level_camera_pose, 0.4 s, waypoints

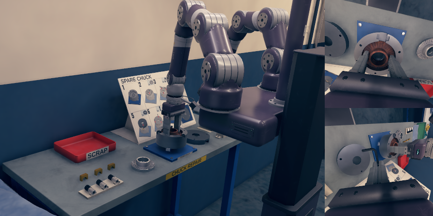R 194 473 1482, -47 71 -53, -47 -71 -53, 5. L 77 525 1349, 0 100 0, -67 0 -75, 58. Base. Camera 616, 2 30 95, 100 -7 0
R548618621453571447453429447005 L519631587500600500433500425058 B500500500

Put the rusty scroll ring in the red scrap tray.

R548618621453571447453429447000 L519631587500600500433500425019
